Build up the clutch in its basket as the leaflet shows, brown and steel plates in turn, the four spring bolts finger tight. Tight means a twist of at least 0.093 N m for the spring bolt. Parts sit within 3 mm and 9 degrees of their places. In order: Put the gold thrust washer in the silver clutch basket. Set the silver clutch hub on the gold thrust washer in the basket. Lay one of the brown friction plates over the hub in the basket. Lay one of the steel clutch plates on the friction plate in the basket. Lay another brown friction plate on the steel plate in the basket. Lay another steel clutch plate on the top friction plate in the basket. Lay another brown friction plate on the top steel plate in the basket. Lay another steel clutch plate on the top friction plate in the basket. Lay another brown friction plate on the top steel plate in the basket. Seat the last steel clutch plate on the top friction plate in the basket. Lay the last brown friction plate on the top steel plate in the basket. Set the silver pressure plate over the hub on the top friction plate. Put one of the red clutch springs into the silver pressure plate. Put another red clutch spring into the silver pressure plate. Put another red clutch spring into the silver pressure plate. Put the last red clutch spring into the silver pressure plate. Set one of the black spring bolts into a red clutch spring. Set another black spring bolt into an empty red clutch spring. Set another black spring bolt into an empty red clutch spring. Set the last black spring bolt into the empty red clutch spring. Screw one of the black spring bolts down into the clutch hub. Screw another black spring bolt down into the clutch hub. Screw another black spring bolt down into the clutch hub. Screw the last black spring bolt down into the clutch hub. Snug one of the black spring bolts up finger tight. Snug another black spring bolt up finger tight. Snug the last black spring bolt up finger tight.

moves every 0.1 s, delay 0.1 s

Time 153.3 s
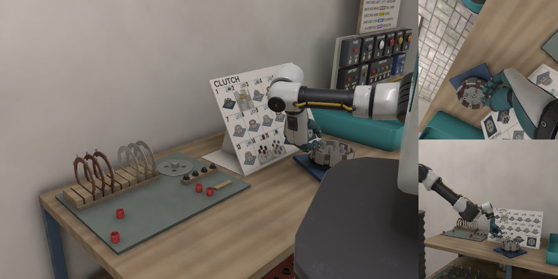C522 R582605495570546555467589468007t515536624i524558625m507559625r490541562l478540557e611556426

Rr500500502
Rr500500502
Ri500501500
R498498499t500499500i500502500m500501500r500499501l501499501
R487498496500498504500r500499501
R473498493499496508500
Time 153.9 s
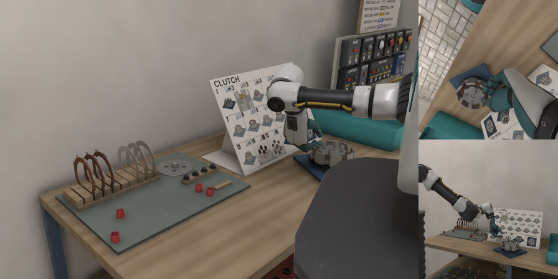C522 R581605495570546555467589468009t515534624i524559625m506559625r490540565l479539560e611557426

R456498489499493514500m500501500
R444497486499491517500
R437497484499490520500
R436497483498490521500
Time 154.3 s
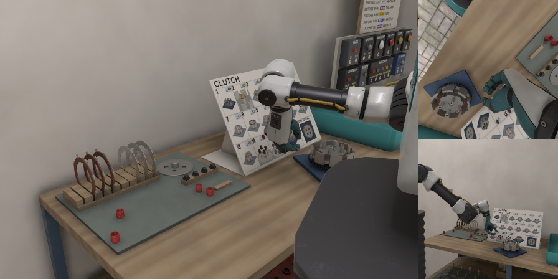C522 R562605491553559561454580463011t515534624i524560625m506560625r490540566l479539560e607559425

R437497483498489522500
R437497483499489522500
R437497483499490522500
R437498483498490522500
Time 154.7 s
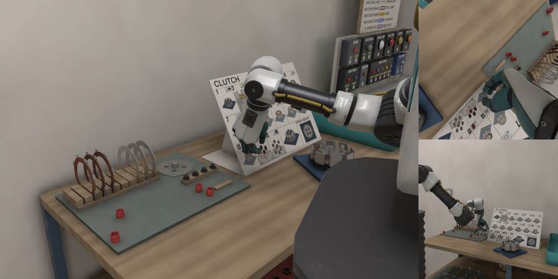C522 R535605485524572565438563453011t515534624i524560625m506560625r490540566l479539560e600565422

R437497482498490523500
R438497482499490523500
R438496481499491523500
R439497481499491523500
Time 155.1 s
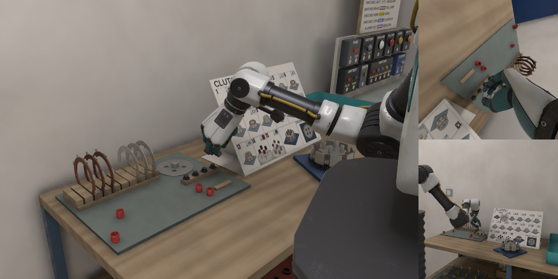C522 R508605479493576565429541443011t515534624i524560625m506560625r490540566l479539560e590571417

R438497480499492524500
R439497481500493524500
R440498480500494523500
R443499481501495521500
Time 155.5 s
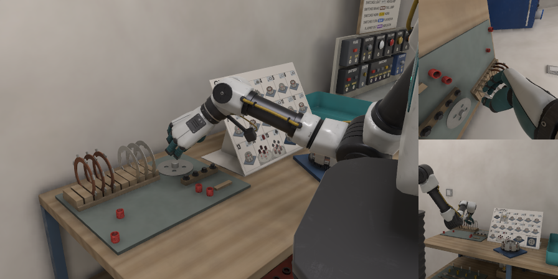C522 R482603471462569562425517435011t515534624i524560625m506560625r490540566l479539560e579575411

R450500486501496518500
R461503494501498513500
R474507502500499507500
R485509506
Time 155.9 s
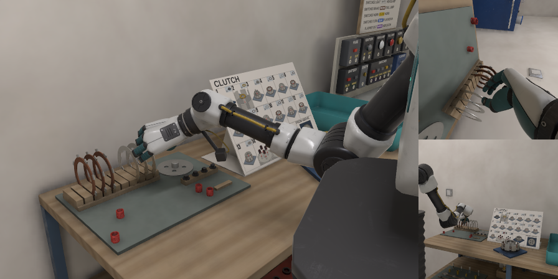C522 R462604467445558560426501432011t515534624i524560625m506560625r490540566l479539560e567577405

R494505505
hold
hold
hold
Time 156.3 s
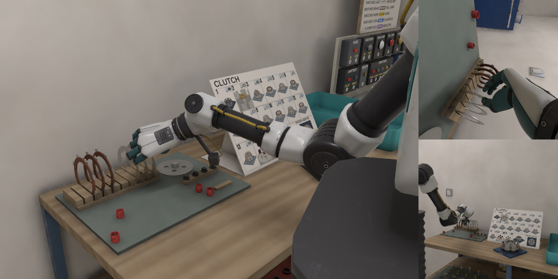C522 R459606469445558560427500432011t515534624i524560625m506560625r490540566l479539560e562575406

hold
hold
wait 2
R496503503501500501500
R491507507
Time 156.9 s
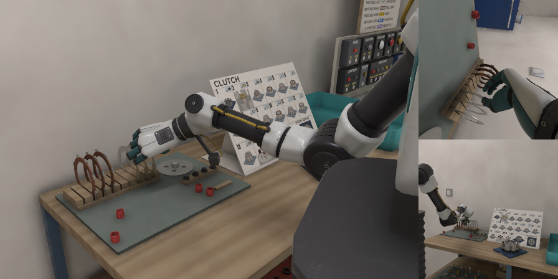C522 R459606469445558560427500432011t515534624i524560625m506560625r490540566l479539560e562575406

R490508509
R492505507
R496502503
hold
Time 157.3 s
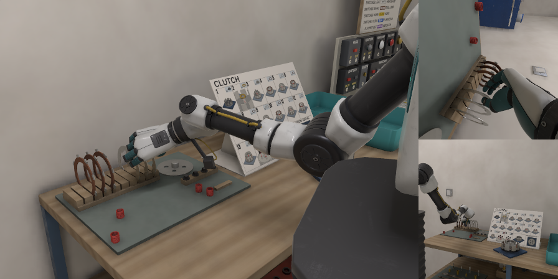C522 R456610473444557560427500432011t515534624i524560625m506560625r490540566l479539560e557572407

hold
hold
hold
hold
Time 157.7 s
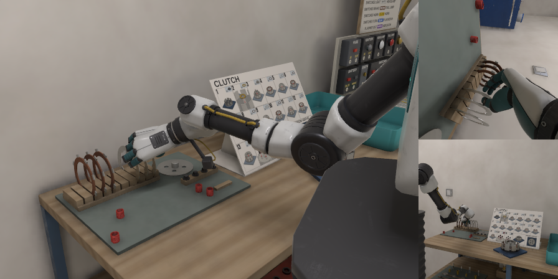C522 R455610473444557560427500432011t515534624i524560625m506560625r490540566l479539560e557572408

Rt500505500i500495500m500495500
hold
Rt500505500i500494500m500495500
R501498499t500505500i500494500m500494500
Rt500505500
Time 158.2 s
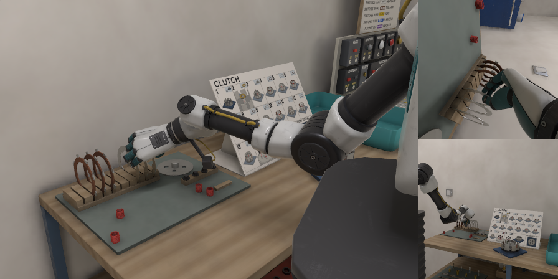C522 R455610473444557560427500432001t515539625i524554626m506555626r490540566l479539560e557572408

Rt501508497i499496498m499497498l500501499
Rt502517492i498493496m499494495r500500497l500500497
Rt503524488i497490494m499490493l501500497
Rt503522490r500500497l501500497
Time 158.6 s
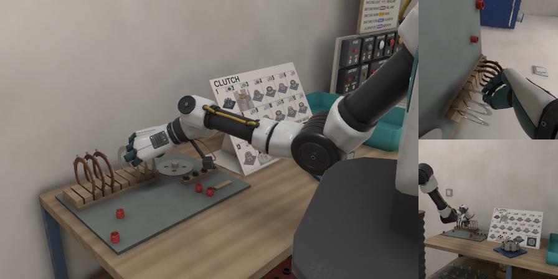C522 R456610473444557560427500432000t515541624i524553625m506553625r490540564l479539558e557572408

Ri497488495r500500497l501501497
R503493496
R509486490r500500497l500500498
R516477482r500501497l500500498
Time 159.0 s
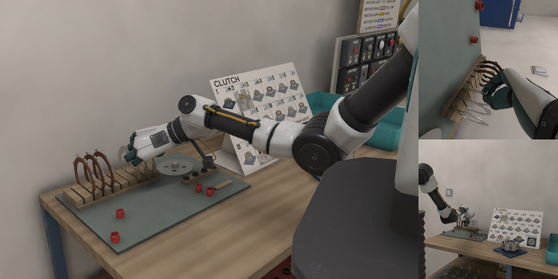C522 R456609472444557560427500432000t515541624i524552625m507553625r490540561l479540555e557572407

R522472476
R526469472r500501498l500501498
R527469471
R530471474499500498500
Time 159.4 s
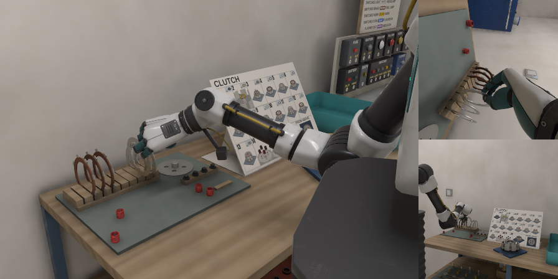C522 R465599463444557560427500432000t515541624i524552625m507553625r490541558l478540552e569578404

R535475481497500495500r500501499l500501499
R545481493494501489500
R554489509490503481500
R559493522487505474500r499501499
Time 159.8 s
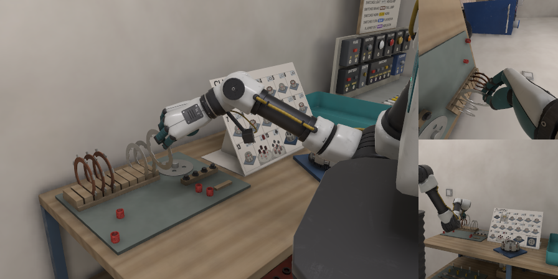C522 R478591457449563558426503432000t515541624i524552625m507553625r490542557l478541551e584578406

R561494527485507470500
R560492527485508470500
R560491527485510470500
R561490528486512471500
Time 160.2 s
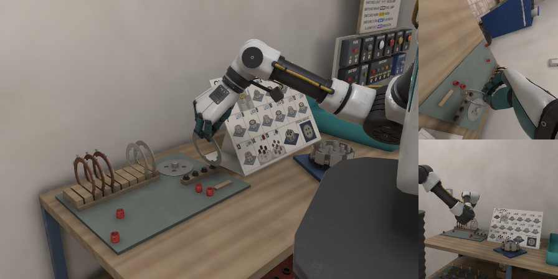C522 R507590467487589545425521437000t515541624i524552625m507553625r489542556l478541551e595564424

R561492529489513473500
R560494531494513475500
R559497533499513476500
R559499534504513477500
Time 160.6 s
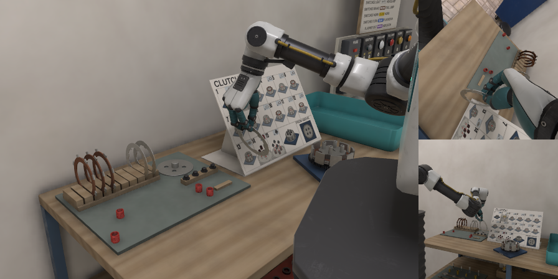C522 R533588479527591532426541447000t515541624i524552625m507553625r489542556l478541551e599552434

R557502535508513478500
R558504536510513478500
R558506535511513479500
R559508532510514479500
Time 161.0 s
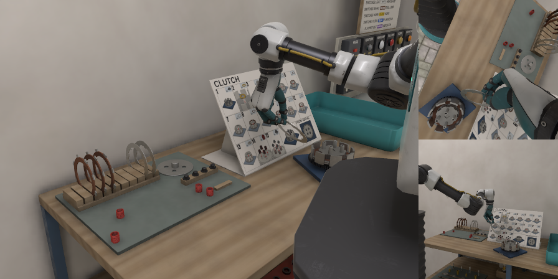C522 R557589493558575532433566465000t515541624i524552625m507553625r489542556l478541551e600549435

R560512528509515479500
R554515520506515482500
R544516513504512486500
R530515508502508490500
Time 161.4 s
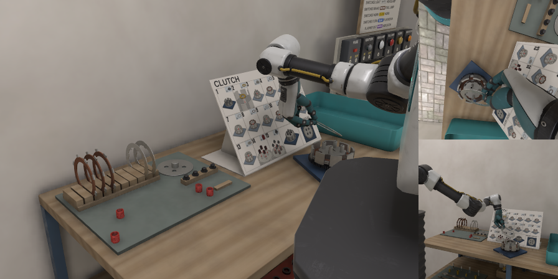C522 R581593503580554525448584485000t515541624i524552625m507553625r489542556l478541551e599551434

R515516503501504495500
R504513499
R500506498
hold
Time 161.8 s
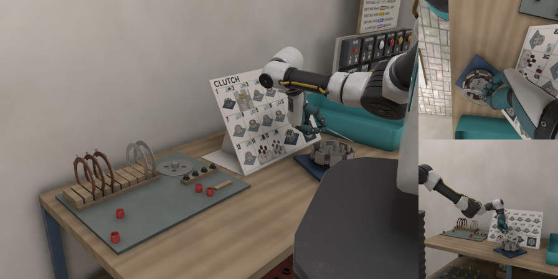C522 R587599504585549521453587489000t515541624i524552625m507553625r489542556l478541551e596553433

hold
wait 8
R501498498
hold
hold
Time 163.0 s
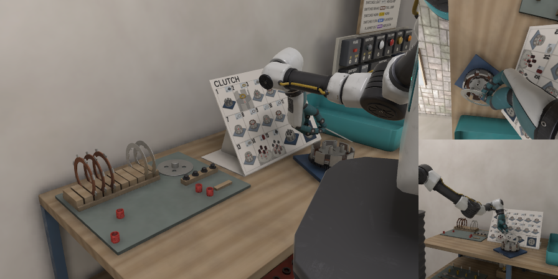C522 R587599505585549521453587489000t515541624i524552625m507553625r489542556l478541551e596554433

hold
R500506498503502498500t504522490m499490495r500501500
R500514498506503497500
R499517498505503497500
R499513499
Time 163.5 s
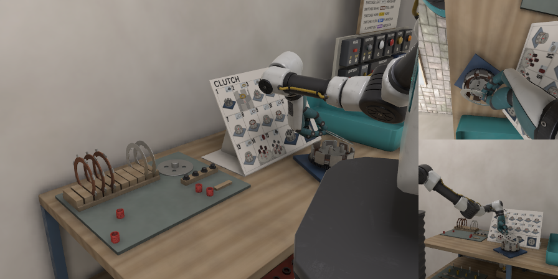C522 R587602504586546521454589493000t515542624i524552625m507553625r490543556l478541551e595556431

R500511498501501499500
R501510498
R501508498
R500506498
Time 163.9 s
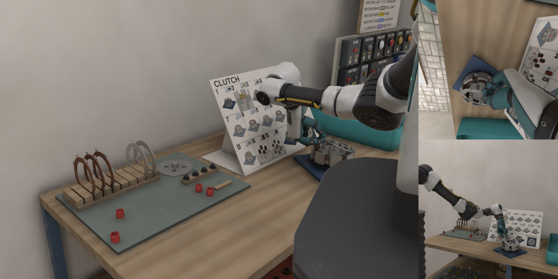C522 R587608504587544520456590496000t515542624i524552625m507553625r490543556l478541551e592558430

R500503499
hold
hold
hold
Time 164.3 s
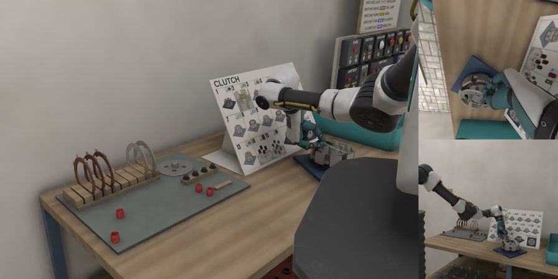C522 R587610505587544520456590496000t515542624i524552625m507553625r490543556l478541551e590559429

R501497498t502511496i498494498m499495498
Rt501500500i500499500m500499500
R501497498t500498500i500502500m500502500
R499497498t500497500i500504500m500504500
R488497496
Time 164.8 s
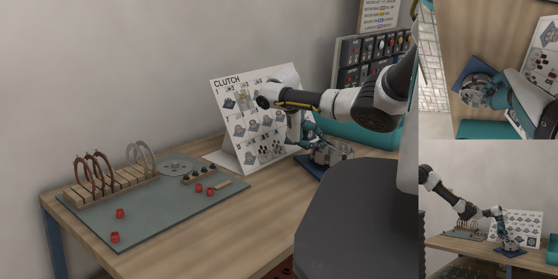C522 R587610504587544520456590496000t515539624i525554625m507555625r490543556l478541551e591559429

R478496494
R478488493
R486479495i500501500m500501500r500499502l500499501
R495482497t500499500i500502500r500500504l500499504
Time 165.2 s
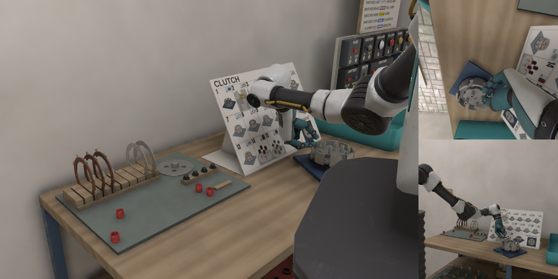C522 R580607503587544520456590496004t515538624i525556625m507558625r490543556l478541551e586560429

R499491498t500498500i499502500m499501500r500499504l500499503
Rl501499505
Rr500497504
Rr500498504l501499504
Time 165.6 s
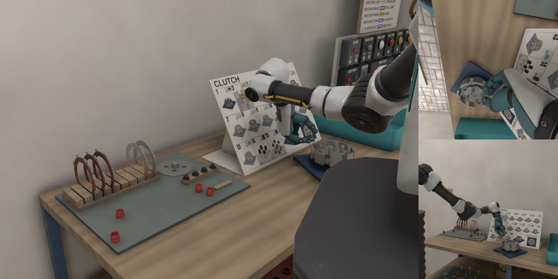C522 R579604503587544520456589496008t515536624i524558625m507559625r490542561l478540556e586559429

Rr500499504
hold
Rr500500502
hold
R494498496500498502500t500498501i500502500m500501500
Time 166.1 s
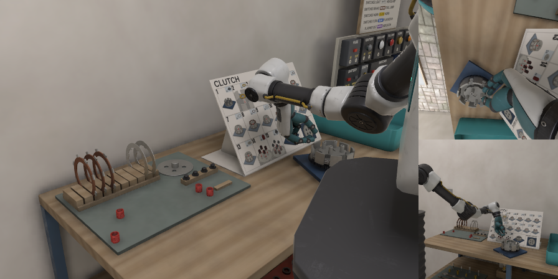C522 R579604503587544520456590496008t515536624i524558625m506559625r490540566l479539559e586559429

R482498491499496504500
R466497484498492506500i500501500m500501500
R451497477498489508500
R443496472498487511500
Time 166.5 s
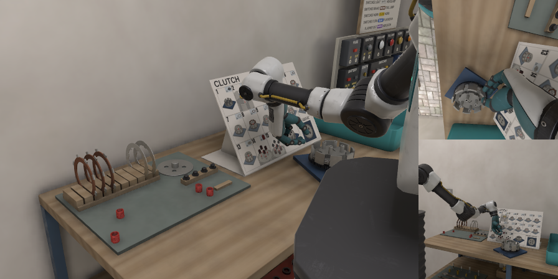C522 R569604499583550526451586491011t515534625i524560625m506560625r490540566l479539559e585561428

R439496470498487513500
R439495470499487514500
R439495471499487515500
R439495471499487516500
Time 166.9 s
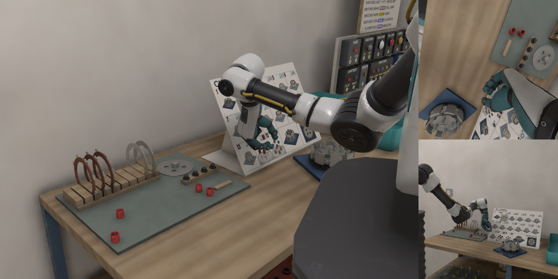C522 R544604488566564539439576479011t515534625i523560625m506560625r490540566l479539559e579566422

R439495472499488517500
R439495473499488517500
R438495473500488518500
R440495473500488517500
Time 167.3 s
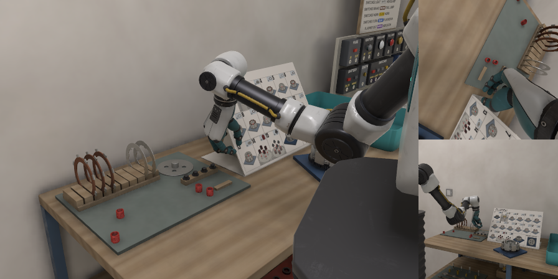C522 R518603478542577548428560466011t515534625i523560625m506560625r490540566l479539559e570571415

R441495473500488518500
R440493473500488518500
R441493472500489519500
R441493472500489519500
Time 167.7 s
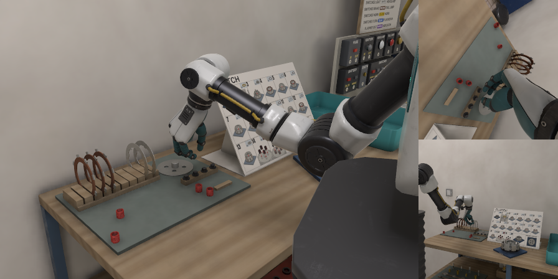C522 R495602469517583552422544455011t515534625i523560625m506560625r490540566l479539559e560573408

R441494471501488519500
R441494472501489519500
R441495472501490520500
R441495472502490520500
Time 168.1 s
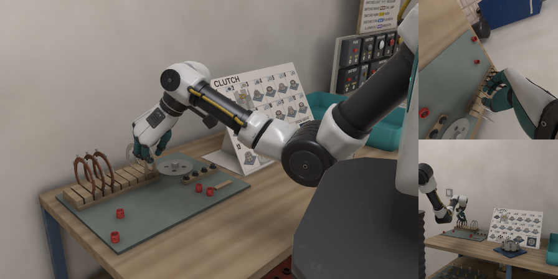C522 R466599457483583553421521442011t515534625i523560625m506560625r490540566l479539559e551573400

R441495472502491519500
R446496476502492517500
R454500483502494514500
R468505493502497509500
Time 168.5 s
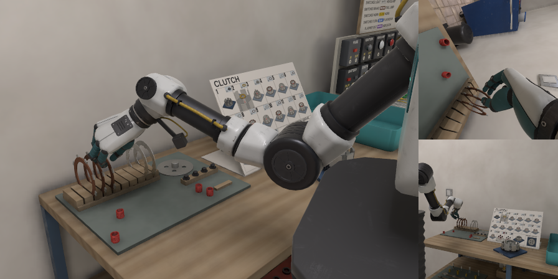C522 R442598447458574552426504433011t515534625i523560625m506560625r490540566l479539559e542571393

R480509502501499505500
R491509505
R498505504
hold
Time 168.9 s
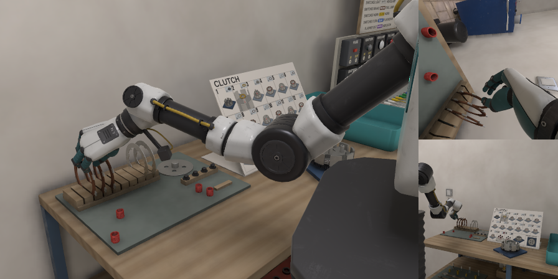C522 R434601448452571552427500432011t515534625i523560625m506560625r490540566l479539559e537567393

hold
hold
hold
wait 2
R497503504
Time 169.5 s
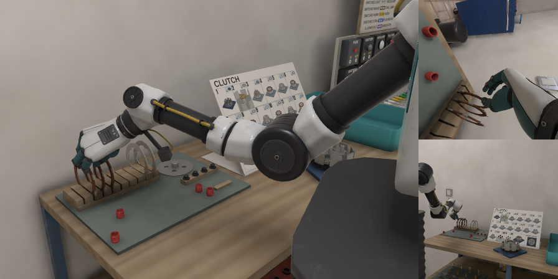C522 R434602448452571552427500432011t515534625i523560625m506560625r490540566l479539559e537567393

R494509509
R492511510500499500500
R494509507
R497503503
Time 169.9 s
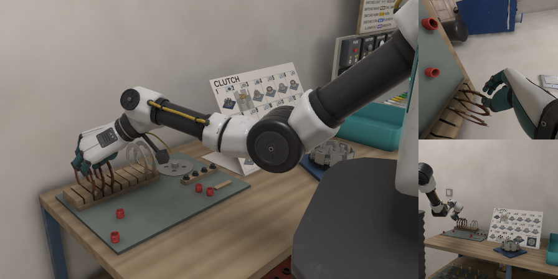C522 R432605451452571551427500432011t515534625i523560625m506560625r490540566l479539559e534564396

R500500500
hold
hold
Rt500507500i500495500m500495500
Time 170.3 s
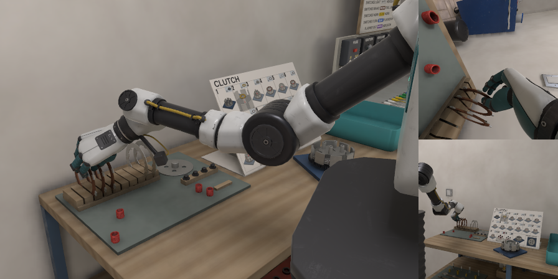C522 R431607452452571551427500431011t515534625i523560625m506560625r490540566l479539559e533562397

R500498499
Rt500507500i500495500m500495500
Rt500505500i500494500m500495500
Rt501507498i500498499m500498499
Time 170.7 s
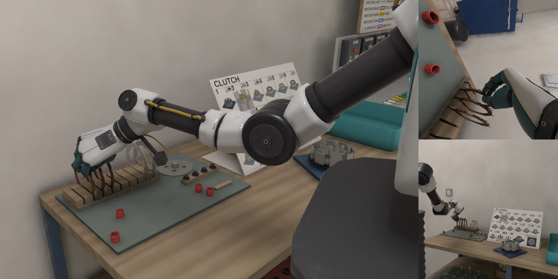C522 R431607452452571551427500431001t515539625i524555626m506555626r490540566l479539559e533562397

Rt502516494i498494497m499494497r500501498l500500498
Rt503525489i497491495m499491494r500500497l501500497
Rt503525488i497488494m499489493r500500497
Rt503524489m499488493r500500497l501501497
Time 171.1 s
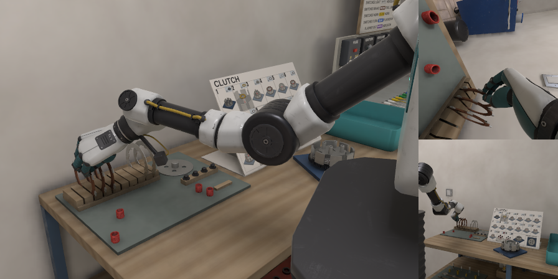C522 R431607452452571551427500431000t515542625i523555625m506555626r490540564l479539558e533562397

R501496498r500500497
R505488493i498488495r500500497l500500498
R511479488m499488494r500500497l500500498
R517470481
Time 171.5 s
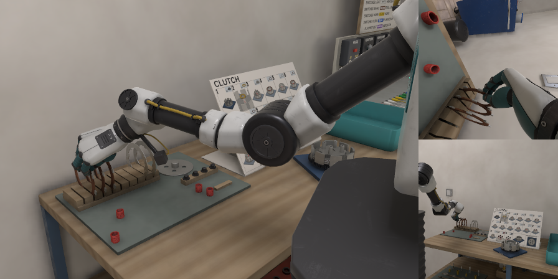C522 R431605452452571551427500431000t515542624i523554625m506555625r490540561l479540554e534563397

R522464477r500501497l500501498
R523463475
R525464475500500499500
R532467477498501496500r500501499l500501499
